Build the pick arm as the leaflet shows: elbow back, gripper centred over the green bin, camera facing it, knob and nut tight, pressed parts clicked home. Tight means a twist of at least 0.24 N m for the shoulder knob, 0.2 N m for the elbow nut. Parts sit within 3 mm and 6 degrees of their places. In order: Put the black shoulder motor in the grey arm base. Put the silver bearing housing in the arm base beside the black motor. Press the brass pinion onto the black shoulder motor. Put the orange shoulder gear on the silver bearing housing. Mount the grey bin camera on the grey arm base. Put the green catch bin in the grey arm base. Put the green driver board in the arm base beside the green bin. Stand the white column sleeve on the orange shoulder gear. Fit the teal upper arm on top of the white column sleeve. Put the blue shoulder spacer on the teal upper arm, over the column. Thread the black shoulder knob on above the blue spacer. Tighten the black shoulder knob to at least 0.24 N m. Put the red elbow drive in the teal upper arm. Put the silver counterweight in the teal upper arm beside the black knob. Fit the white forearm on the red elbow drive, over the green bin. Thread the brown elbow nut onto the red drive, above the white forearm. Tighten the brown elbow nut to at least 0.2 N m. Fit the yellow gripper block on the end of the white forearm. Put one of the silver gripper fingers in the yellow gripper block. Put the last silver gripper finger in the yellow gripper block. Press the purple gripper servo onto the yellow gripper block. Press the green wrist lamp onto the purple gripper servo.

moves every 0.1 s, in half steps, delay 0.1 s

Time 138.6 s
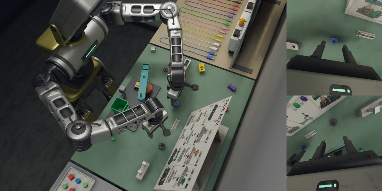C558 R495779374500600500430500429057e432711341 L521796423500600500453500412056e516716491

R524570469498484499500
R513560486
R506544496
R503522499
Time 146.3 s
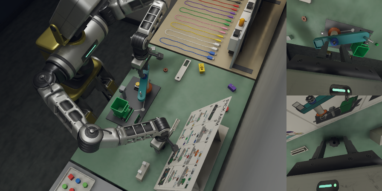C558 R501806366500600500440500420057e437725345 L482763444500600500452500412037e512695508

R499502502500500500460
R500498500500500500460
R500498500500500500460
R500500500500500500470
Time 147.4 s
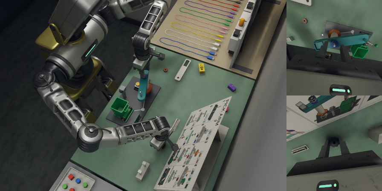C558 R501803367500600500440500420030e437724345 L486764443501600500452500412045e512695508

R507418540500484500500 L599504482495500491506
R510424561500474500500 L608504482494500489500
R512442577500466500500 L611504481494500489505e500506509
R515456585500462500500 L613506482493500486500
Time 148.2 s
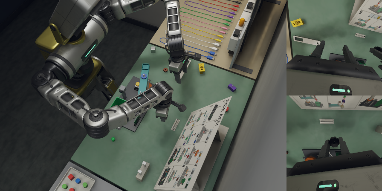C558 R505779395500600500478500402030e445713353 L531766437518598490452500412059e513701513

R489464585500462500500 L606524522489500480500
R480466585500462500500 L595534527488500482500
R474466585500462500500 L580542526490500483500e499520517
R463466584500464500500e517472536 L549544517494500489500e500518509
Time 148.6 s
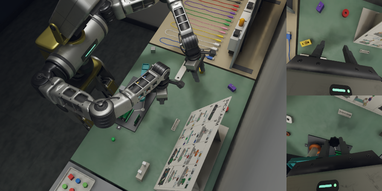C558 R502771413500600500506500400030e451709361 L553772442530594484452500412059e513706517

R457464584500464500500 L521538507
R452464584500462500500 L504522502
R450466583499462502500
R452468579499466502500
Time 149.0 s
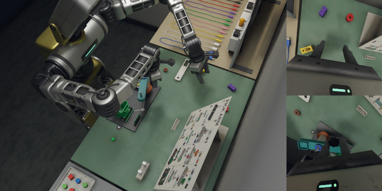C558 R493764431501600500534499406030e454704369 L557779443533593482452500412059e513709518

R457474573502468501500 L500500500
R469494550502478501500
R482514525500488500500
R493516510
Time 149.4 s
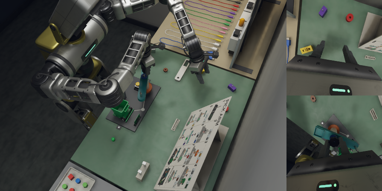C558 R485760444500600500551500414030e457701377 L557779443533593482452500412059e513709518

hold
hold
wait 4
R493506495
R486514492
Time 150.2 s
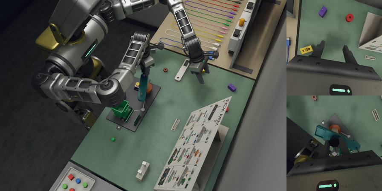C558 R484762445500600500552499415030e457702378 L557779443533593482452500412059e513709518

R490518493
R497518497
R500518500
R500516500
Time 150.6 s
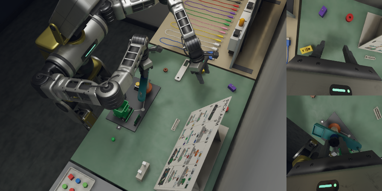C558 R483765443500600500552499415030e457703376 L557779443533593482452500412059e513709518

R500510500
hold
hold
R501502498500544500500
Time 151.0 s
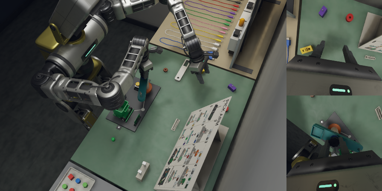C558 R483767444500600500552500415030e457704376 L557779443533593482452500412059e513709518

R501502498500588500500
R501502498500606500500
R501502498500608500500e498480505
R501502498500608500500
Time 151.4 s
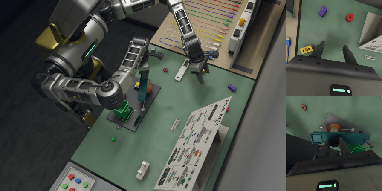C558 R483767444500600500505500400030e457703377 L557779443533593482452500412059e513709518

R501502498500610500500
R501502498500610500500
R501500498500608500500
R501500498500608500500
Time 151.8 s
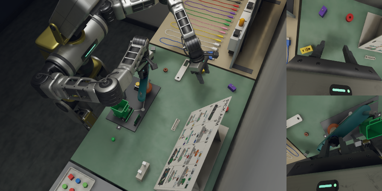C558 R483767444500600500432500427030e457699378 L557779443533593482452500412059e513709518

R501500498500608500500
R501500498500608500500
R501500498500608500500e494474508
R501500498500610500500
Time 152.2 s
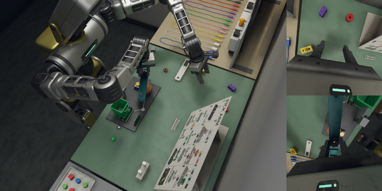C558 R483767444500600500400500496030e456696379 L557779443533593482452500412059e513709518

R501500498500610500500
R499500497500608500500
R499500497498608499500
R499500497500608500500
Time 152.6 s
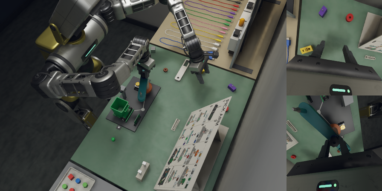C558 R483767444500600501428499569030e455691380 L557779443533593482452500412059e513709518

R499500497500608500500
R498500499500608500500e491468520
R498500499500608500500
R498500499500608500500
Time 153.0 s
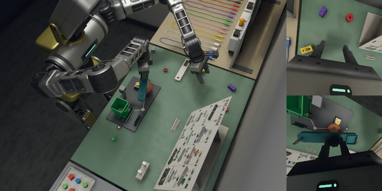C558 R483767444500600501498499600030e453686383 L557779443533593482452500412059e513709518

R500500500499608502500
R500500500499608502500
R500500500500610500500
R500500500500610500500
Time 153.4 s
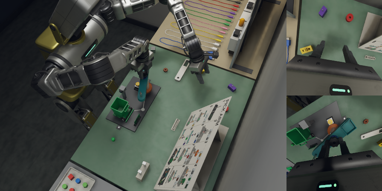C558 R483767444500600500562499578030e451679388 L557779443533593482452500412059e513709518

R500500500500600500500
R500500500500564500500
hold
hold
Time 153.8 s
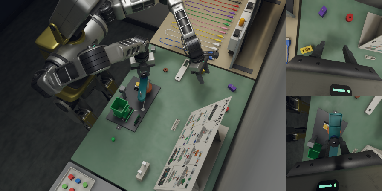C558 R483768444500600500599500513030e448674393 L557779443533593482452500412059e513709518

R500500500500500500500
R500500500500500500510
hold
hold
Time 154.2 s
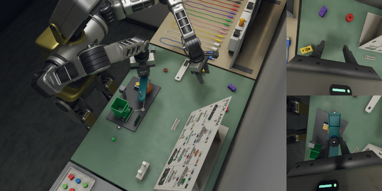C558 R483768444500600500599500511041e448674393 L557779443533593482452500412059e513709518

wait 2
R500500500500496500500
R500500500500492500500
R500500500500490500500
R500500500500484500500
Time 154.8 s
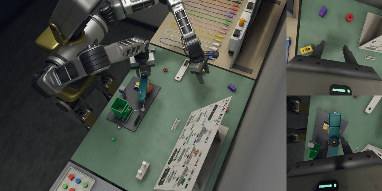C558 R483768444500600500599500513040e448674393 L557779443533593482452500412059e513709518

R500500500500450500500
R500500500499412502500
R500500500500392500500
R501500498500390500500
